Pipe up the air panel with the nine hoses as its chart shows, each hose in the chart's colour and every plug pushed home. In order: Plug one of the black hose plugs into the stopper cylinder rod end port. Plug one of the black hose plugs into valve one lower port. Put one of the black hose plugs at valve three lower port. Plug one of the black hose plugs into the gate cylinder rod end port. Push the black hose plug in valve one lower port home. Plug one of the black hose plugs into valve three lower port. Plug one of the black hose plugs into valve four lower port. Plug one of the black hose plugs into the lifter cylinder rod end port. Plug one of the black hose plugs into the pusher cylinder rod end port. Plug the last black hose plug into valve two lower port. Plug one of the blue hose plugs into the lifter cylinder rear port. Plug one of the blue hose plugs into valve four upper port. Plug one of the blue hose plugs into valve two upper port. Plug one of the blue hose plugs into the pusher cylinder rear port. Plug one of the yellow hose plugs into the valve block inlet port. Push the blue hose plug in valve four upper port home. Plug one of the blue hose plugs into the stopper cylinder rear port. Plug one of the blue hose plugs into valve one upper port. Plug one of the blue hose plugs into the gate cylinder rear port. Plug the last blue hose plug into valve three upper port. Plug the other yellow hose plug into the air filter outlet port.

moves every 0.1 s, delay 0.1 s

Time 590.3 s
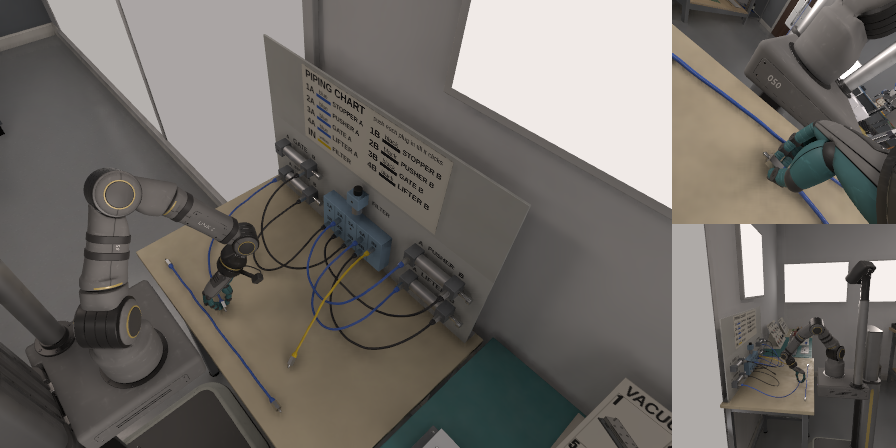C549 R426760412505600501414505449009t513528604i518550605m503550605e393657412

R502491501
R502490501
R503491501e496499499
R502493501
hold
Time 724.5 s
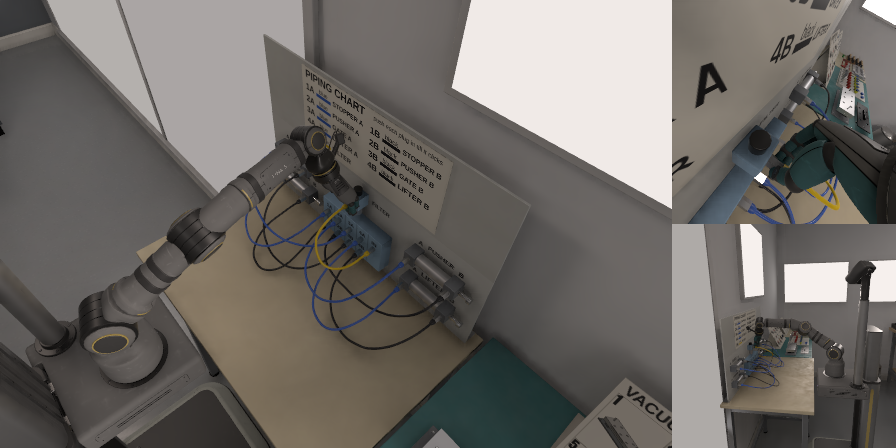C549 R508707452507593537564524427008t512529604i516550605m504550605e434670395

R496492494t500499500i500502500m500502500
R495491492t500499500i500502500m500502500
R496493494t500497500i500503500m500503500
Rt500496500i500502500
Ri501501500m500502500
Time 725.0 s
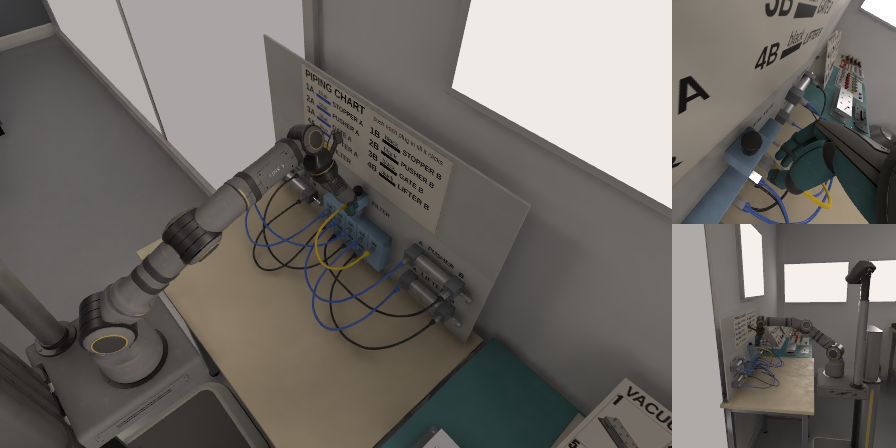C549 R506704450507593537564524427015t512526604i516554605m503553605e433667392

Rm500502500
Ri501501500
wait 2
R499498499
R498495497t501498500i501502500m500502500
R494491494
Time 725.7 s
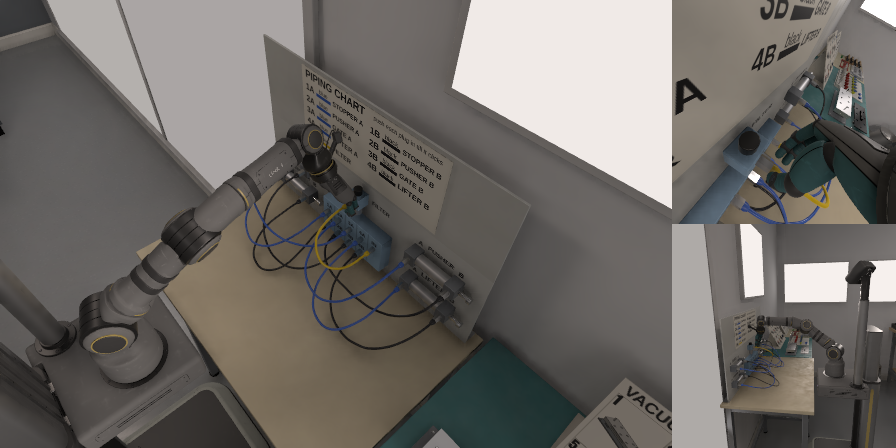C549 R506704450507593536564524427019t512523604i517555605m503556605e433667392

R489488491t501496500i500504500m500504500
R482486486499500501500t500495500i500505500m500505500
R476485482497499501500m500503500e486478479
R469486477494499502500t500492500i500507500m500507500
R462488474492499502500t500496500i500503500m500503500
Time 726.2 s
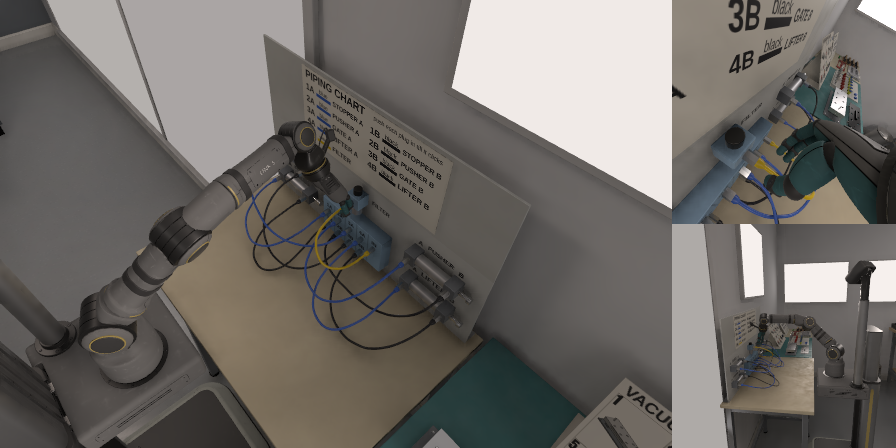C549 R501700446507593536564523427030t513518604i518561605m503561605e429661387

R458490471491499502500t500492500i500507500m500507500
R455492470491498502500t500497500i500502500m500502500
R455495470491498503500t500493500i500507500m500507500
R455498470491499503500t500498500i500502500m500502500
R456501472492499503500t500493500i500507500m500507500
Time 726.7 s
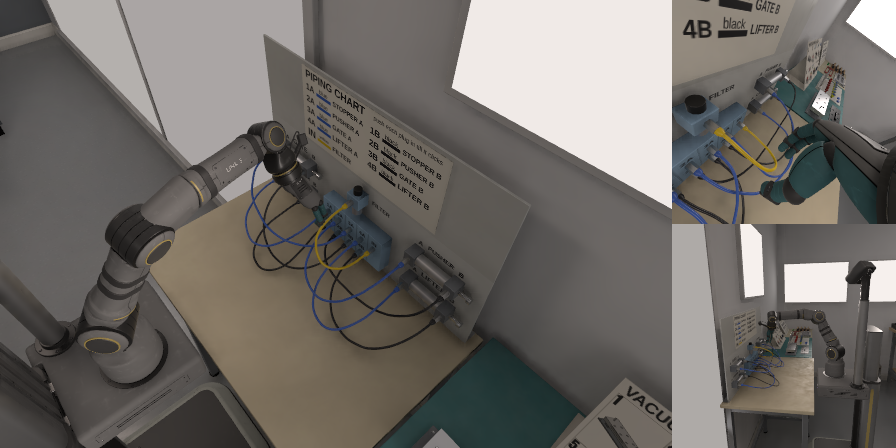C549 R485696434504597526565517426044t512511604i518568605m503567605e416649378

R458502473492499502500t500498500i500501500m500502500
R461502476493499502500t500493500i500506500m500507500
R466502479494499502500t500499500i500501500m500501500
R474501484495500502500t500494500i500507500m500506500
R482501489t500490500i500510500m500510500
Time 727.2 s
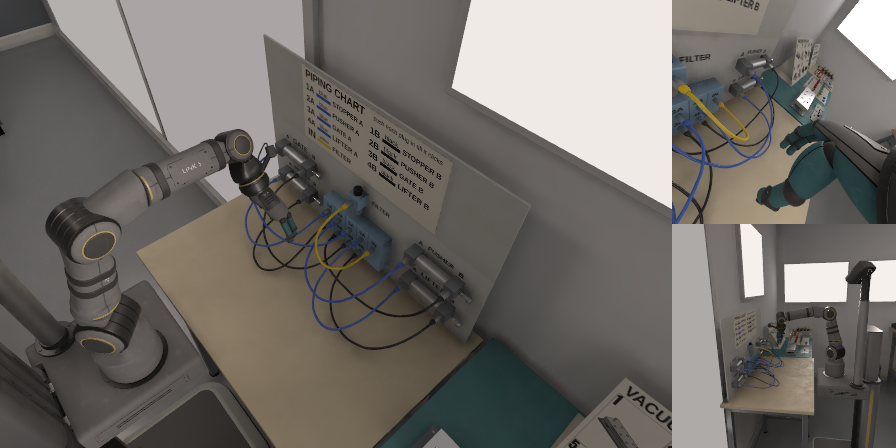C549 R468696424502599516566510426058t512504604i518574605m503575605e397643375

R490500493498500501500t501486499i500512500m500515500
hold
Ri500505499
Rt500497500
R501500500i500502499
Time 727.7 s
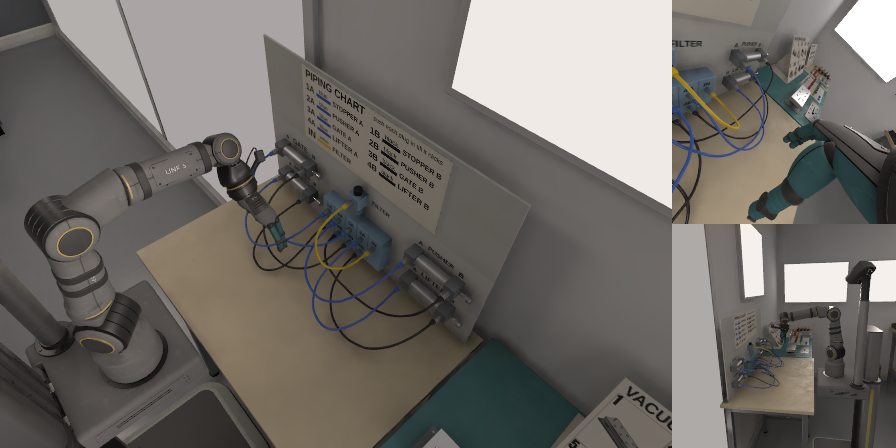C549 R463697420501599513566509426080t513491603i518587605m503589605e390642375

hold
hold
hold
hold
hold
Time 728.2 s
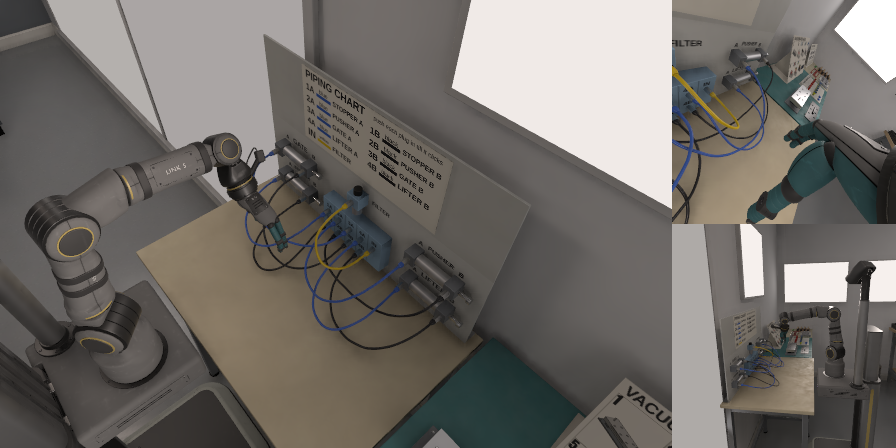C549 R463697421501599513566509426080t513489603i518589604m503590605e390642375

hold
hold
hold
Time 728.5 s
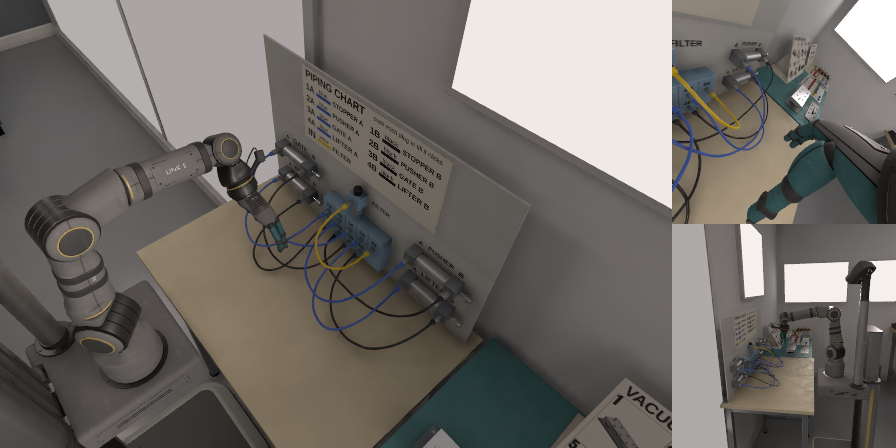C549 R463697421501599513566509426080t513489603i518589604m503590605e390642375

hold
hold
hold
hold
hold
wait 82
done
